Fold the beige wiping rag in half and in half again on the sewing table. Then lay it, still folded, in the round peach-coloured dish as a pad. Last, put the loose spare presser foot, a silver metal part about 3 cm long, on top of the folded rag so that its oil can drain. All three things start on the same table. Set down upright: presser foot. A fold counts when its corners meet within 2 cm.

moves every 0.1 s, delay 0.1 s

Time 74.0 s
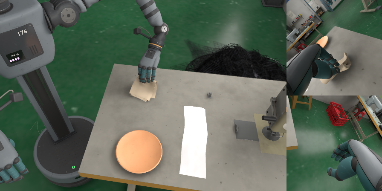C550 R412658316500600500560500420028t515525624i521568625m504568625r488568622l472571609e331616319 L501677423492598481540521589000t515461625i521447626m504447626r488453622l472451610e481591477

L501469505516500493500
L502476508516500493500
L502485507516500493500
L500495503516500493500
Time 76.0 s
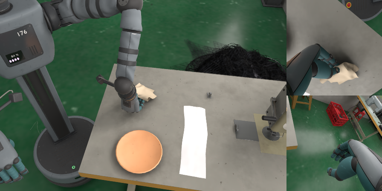C550 R412658315500600500560500420028t515525624i521568625m504568625r488568622l472571609e331616319 L492686402535553577523415548000t515461625i521447626m504448625r488453622l472451610e490587416

L499499500500500500500i499511496
hold
L500500501
hold
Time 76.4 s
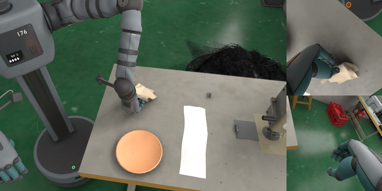C550 R412658315500600500560500420028t515525624i521568625m504568625r488568622l472571609e331616319 L492686402535553577523415548000t515461625i522447626m504448625r488453622l472451610e489587416

Lt501486495i499510496r500499500
L499500502t501493497i499503498m500498499r499493500l499495500
L500500503t500505499i499493500m500490500r499485500l498486501
L500500504t500512499i499490499m500488500r500483500l500484500
L500499504t500514500i500485500m501488500l501487500
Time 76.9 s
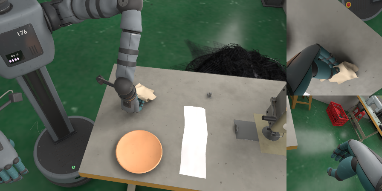C550 R412658315500600500560500420028t515525624i521568625m504568625r488568622l472571609e331616319 L492686403535553577523415548000t515460624i521445626m504445625r487447622l471446610e490587416

Lt500509500i500491499r501493500l501493499
L500500502i500496500m500497500l501496499
hold
Li500501500
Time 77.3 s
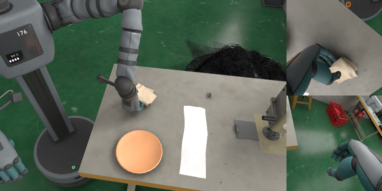C550 R412658315500600500560500420028t515525624i521568625m504568625r488568622l472571609e331616319 L493686403535553577523415548023t515472624i521433625m504435624r488434622l472433609e490587417

Lm500498501l500499500
hold
L500500502498500500500t500501500i500499500m500496501r500498500l500498500
L500499503492499502500m500495501e502494514
L500498504486499506500t500504500i500496500m500492501r500496500l500496500
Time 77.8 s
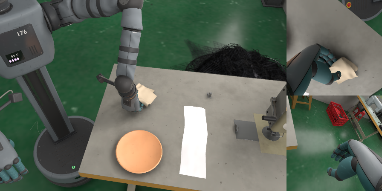C550 R412658315500600500560500420028t515525624i521568625m504568625r488568622l472571609e331616319 L493686404534556576523417551024t515473624i521434625m504435625r488433622l472431609e490587417

L500498505484500507500i500496500m500492501r500496500
L501498505483500507500t500503500m500493500l500497500
L501498504483500508500t500504500i500496500m500493500r500496500l500496500
L501498504484501508500t500504500i500496500m500498499l500496500
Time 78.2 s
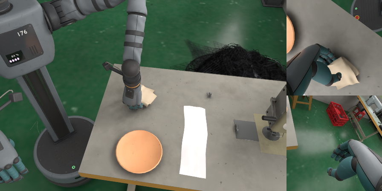C550 R412658316500600500560500420028t515525624i521568625m504568625r488568622l472571609e331616319 L493686405526576559531435570034t515477624i521430625m504426626r488429622l472427609e492585435

L500499502484500507500t500505500i500495500m500499500r500496500l500495500
L499499500485500506500m500501500
L498496498488500505500
L497492495492500504500
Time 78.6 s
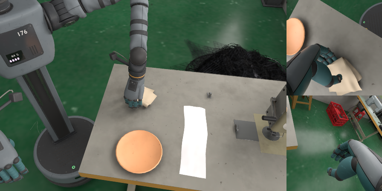C550 R412658316500600500560500420028t515525624i521568625m504568625r488568622l472571609e331616319 L493686404518590539537457582042t515481624i521424625m504424625r488425622l472422609e492591455

L496487494
L498483496499500500500
L504483501500500498500
L513485508500500497500
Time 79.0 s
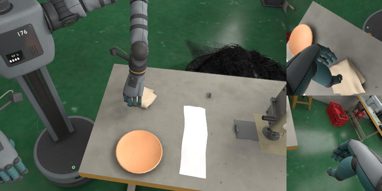C550 R412658315500600500560500420028t515525624i521568625m504568625r488568622l472571609e331616319 L492680402516593534538463585043t515482624i521424625m504424626r488424622l472422609e491593461

L524489513500500496500
L531493517500499496500
L534498518500499496500
L533502518500500496500
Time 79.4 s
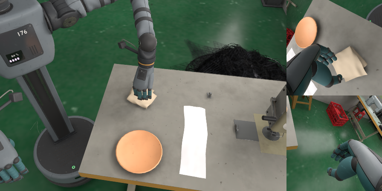C550 R412658316500600500560500420028t515525624i521568625m504568625r488568622l472571609e331616319 L504676407521592533535461585043t515482624i521424625m504424625r488424622l472422609e488597468

L529506516501500495500
L522509513501500495500
L513510509500500496500
L506509505499500496500
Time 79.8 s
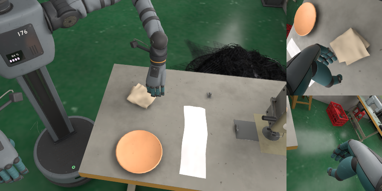C550 R412658316500600500560500420028t515525624i521568625m504568625r488568622l472571609e331616319 L516679413526590534533459585043t515482624i521424625m504424625r488424622l472422609e487601471

L501505502
hold
hold
hold
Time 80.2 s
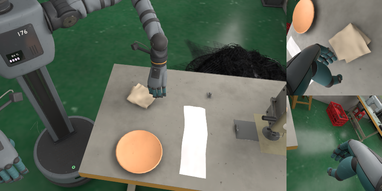C550 R412658316500600500560500420028t515525624i521568625m504568625r488568622l472571609e331616319 L517681414529590533532458585043t515482624i521424625m504424625r488424622l472422609e487602471

hold
L498498502
hold
hold
hold
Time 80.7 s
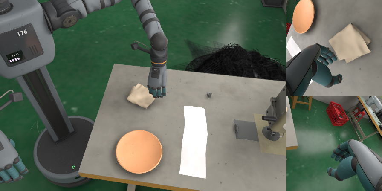C550 R412658316500600500560500420028t515525624i521568625m504568625r488568622l472571609e331616319 L517681414529590533532459585043t515482624i521424625m504424625r488424622l472422609e487603472

L498507503
L498514505
L499513504
L499509502
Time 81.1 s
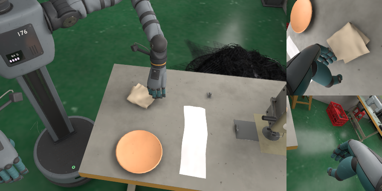C550 R412658316500600500560500420028t515525624i521568625m504568625r488568622l472571609e331616319 L517685414529590533532458585043t515482624i521424625m504424625r488424622l472422609e487603471

L499505501
hold
L498500505
L497500507
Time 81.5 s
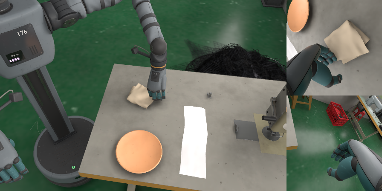C550 R412658316500600500560500420028t515525624i521568625m504568625r488568622l472571609e331616319 L517687415529590533532459585042t515482624i521426625m504424625r488424622l472422609e488602470

L495501506500501500500e500490498
L496500509501500500500i500498500e503473489
L497499511e500477494
L496500511i501497501e498490500
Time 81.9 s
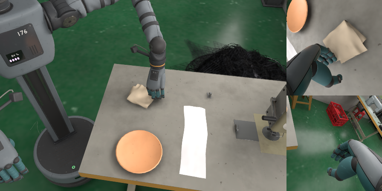C550 R412658316500600500560500420028t515525624i521568625m504568625r488568622l472571609e331616319 L517687417529590533532458585042t515482624i521426625m504424626r488424622l472422609e488598470

L496500509
L497499507i501497501
L498497505
L498494502
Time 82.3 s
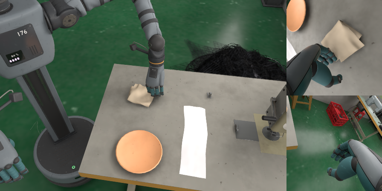C550 R412658316500600500560500420028t515525624i521568625m504568625r488568622l472571609e331616319 L516687420529590533531458585042t515482624i521425626m504424626r488424622l472422609e487594470

L502487498
L504482495i500501500
L503487496
Li499502499
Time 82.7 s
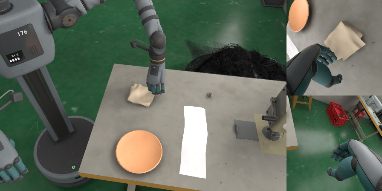C550 R412658316500600500560500420028t515525624i521568625m504568625r488568622l472571609e331616319 L517682419529590533532458585044t515482624i522423626m504424626r488424622l472422609e486592470

L499499501
hold
L498499501500499500500t500503500i500497500m500497500r500497500l500497500
L497497501498494500500t500509500i500491500m500492500r500491500l500493500
L496494500496489499500t500514500i500486500m500486500r500486500l501490500
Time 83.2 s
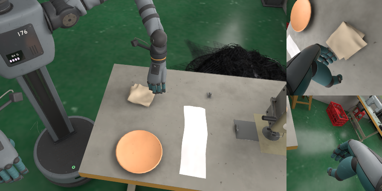C550 R412658316500600500560500420028t515525624i521568625m504568625r488568622l472571609e331616319 L517681419528590534531458585043t515482624i521424625m504424626r488424622l472421609e486591470

L494494499495486499500t500517500i500483500m500483500r500484500l501488498
L493496500495483499500t500518500i500485501m500482500r500482499l500487497
L493497500495482499500t500518499i500483499m500483500r500482499l500487495
L492497499494482500500
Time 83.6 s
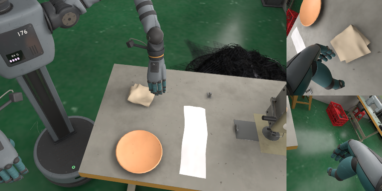C550 R412658316500600500560500420028t515525624i521568625m504568625r488568622l472571609e331616319 L515680419523592533512464592080t515501624i521405626m504405626r488405622l473407607e484585469

L492498500494482500500r500494500l499493496
L493499500494482499500e498477481
L493499500495485499500e500465455
L493499499496488500500e500466440
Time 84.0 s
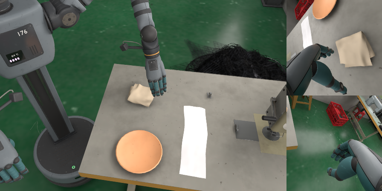C550 R412658316500600500560500420028t515525624i521568625m504568625r488568622l472571609e331616319 L512679418515594530485472595096t515512623i521394624m504394626r488393622l472398604e482576465

L493500498497489500500
L494500499496487499500
L493499500494484499500e497495476
L493499500494482499500e498498489
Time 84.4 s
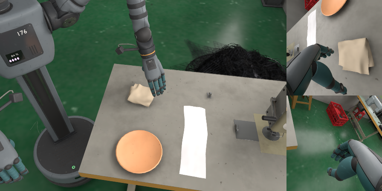C550 R412658315500600500560500420028t515525624i521568625m504568625r488568622l472571609e331616319 L509679418510596527467478592096t515512623i521394624m504394626r488393622l472399604e481565441

L493499501494482500500e499499492
L493500501494482500500e501500495
L492501500494482499500e502502500
L492501499495482499500e502503503
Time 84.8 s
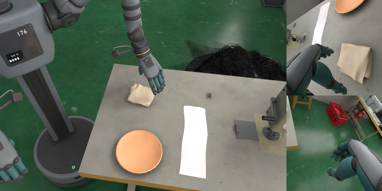C550 R412658316500600500560500420028t515525624i521568625m504568625r488568622l472571609e331616319 L506679417504598519443486581096t515512623i521394624m504394626r488393622l472399604e481564437

L492500500495482500500e502503505
L492500500494482500500e503504508
L492501500494482499500e505507511
L492502501494482499500e506509514
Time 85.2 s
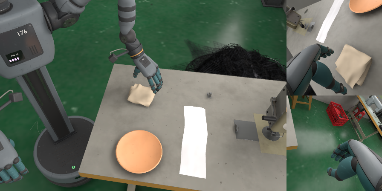C550 R412658316500600500560500420028t515525624i521568625m504568625r488568622l472571609e331616319 L503679417500599511423493563096t515512623i521394624m504394626r488393622l472399604e482566440

L493502501494482500500e506512517
L493503500495484500500e507514518
L494504500496486500500e508516517
L496503501497491500500e505512511
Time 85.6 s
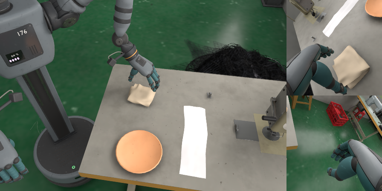C550 R412658316500600500560500420028t515525624i521568625m504568625r488568622l472571609e331616319 L500681416499600503409498540096t515512623i521394624m504394626r488393622l472399604e484570448

Le502505504
hold
hold
hold
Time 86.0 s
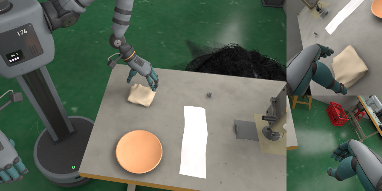C550 R412658316500600500560500420028t515525624i521568625m504568625r488568622l472571609e331616319 L499681416499600500406499533096t515512623i521394624m504394626r488393622l472398604e486573451

hold
L499500500
hold
L500500500
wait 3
Lt500501500i500498499m500499499
Lt500508496i500490495m500494496r500497499l500497498
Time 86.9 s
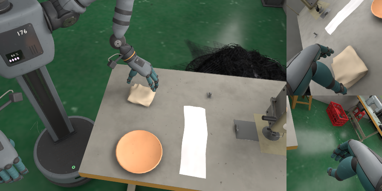C550 R412658316500600500560500420028t515525624i521568625m504568625r488568622l472571609e331616319 L499682416499600500406499533096t515513623i521394624m504394626r488393622l472398604e486574451

Lt499515492i500482489m500489493r500491495l499492495
Lt501519487i500478485m500481487r500482488l499487491
Lt500516488i500483486m500481487r500480485l497481484
Lt500510491m500487490r500486489l499486487
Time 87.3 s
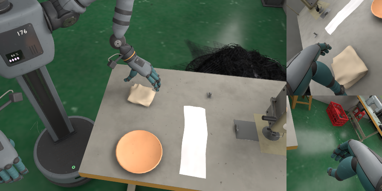C550 R412658316500600500560500420028t515525624i521568625m504568625r488568622l472571609e331616319 L499682416499600500406499533096t515529613i521376613m504380616r488381614l471389597e486574451

Lt498504496m500493495r500492493
Lt497501498m500498498l500496495
Lt501500500i500502502m500502501r500502501l500500501
L499502500t502494505i500508506m500508506r500508507l501505505
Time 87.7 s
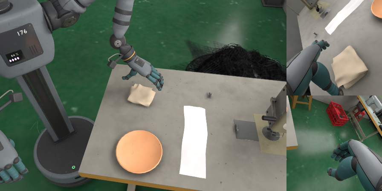C550 R412658316500600500560500420028t515525624i521568625m504568625r488568622l472571609e331616319 L499682416499600500406499533096t513536607i521370607m504370609r488369605l471379588e486574451

L499505501t502489509i500513510m500512510r500512510
L499506501i500505504m500504503r500506505l501501501
L499507501t500497502i500501501m500499499r500504503l500501501
L499507501t500503498i500503502m500503502r500503502l500503502
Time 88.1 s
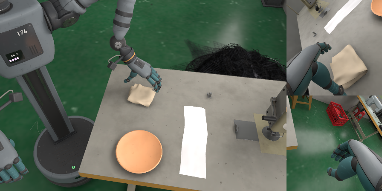C550 R412658316500600500560500420028t515525624i521568625m504568625r488568622l472571609e331616319 L499684416499600500406499533096t515526615i521380615m504379616r488379613l472383592e487576452

L499505500t500502499
L499503500t500499501m500505504l500502502
Lt500497502m500503502
Lt500496503
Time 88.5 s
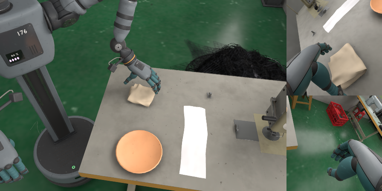C550 R412658316500600500560500420028t515525624i521568625m504568625r488568622l472571609e331616319 L499686416499600500406499533096t515527615i521383617m504382618r488382615l472385594e488579452

Lt500498501i500502501
Li500501500
L499504500502500499500t500499500i501500500
L499511500504500497500t500499501
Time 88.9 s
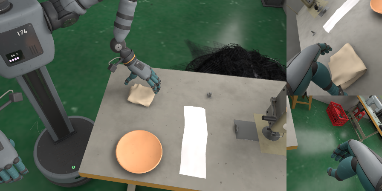C550 R412658316500600500560500420028t515525624i521568625m504568625r488568622l472571609e331616319 L499686416499600501406499533096t515524616i521385618m504383619r488382615l472386595e488579452

L499513501e508517493
L499511501
L499507500
L499503500
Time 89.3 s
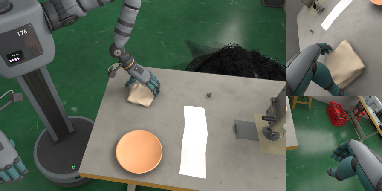C550 R412658316500600500560500420028t515525624i521568625m504568625r488568622l472571609e331616319 L499692416502600504406500533096t515523617i522383617m504383619r488382615l472386595e491585450

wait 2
Lt500497501i500503502m500503502r500503502l500503502
Lt500496501i499501500m500501500
Lt500492503i499503501m500502501
Lt500490504i500504502m500503501
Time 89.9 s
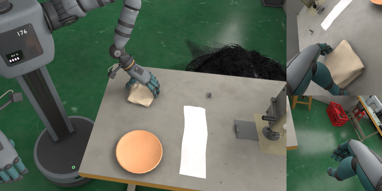C550 R412658316500600500560500420028t515525624i521568625m504568625r488568622l472571609e331616319 L499692416502600504406501533096t515520618i521385618m504384619r488385617l472389597e492587451

Li500503502r500503502l500502502
L499499501t500493502
L500499501t500493502i500502501m500503501r500503502l500503502
L500499501t500493502i500503501m500503501r500503502l500503502
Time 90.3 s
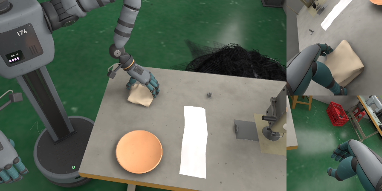C550 R412658316500600500560500420028t515525624i521568625m504568625r488568622l472571609e331616319 L499692416501600504406500533096t515514621i521388620m504386620r488388619l472390599e492586451

L500498501
L500498501m500502501r500502501l500501501
L500498501t500497501i500501501m500502501l500501501
L499498500t500497501i500501501r500502500l500502501
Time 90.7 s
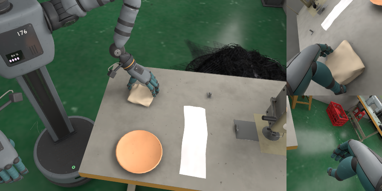C550 R412658316500600500560500420028t515525624i521568625m504568625r488568622l472571609e331616319 L499691416501600504406500533096t515509622i521391621m504389621r488390620l472392600e491585451

L499498500i500502501m500502501r500502501l500502501
Lt500497501i500503501m500502501r500502501l500502501
Lt500506500i500499501m500500502r500502501l500502501
Lt500504500i500503503m500503503r500505500l500502502
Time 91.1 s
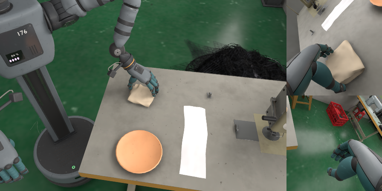C550 R412658316500600500560500420028t515525624i521568625m504568625r488568622l472571609e331616319 L499691416502600504406500533096t515506623i521393622m504391623r488392621l472395602e491585451

Li500507503m500508502
L499499501t500496501i500506502m500505501r500505500
Lm500504500l500501501
Lt500496501i500502500r499503500l500502501
